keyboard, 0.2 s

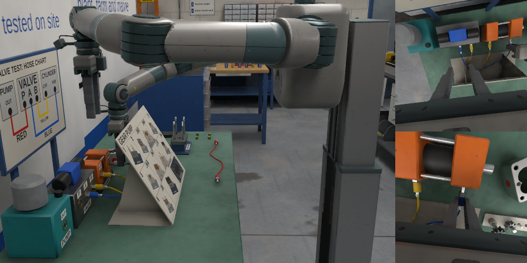R -291 540 1429, 0 100 0, 5 0 100, 15. L -306 283 1160, 0 100 0, 5 0 100, 40. Base. Camera 607, 0 29 96, 100 2 0

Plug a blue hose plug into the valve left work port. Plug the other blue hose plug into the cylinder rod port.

R> a2 x15
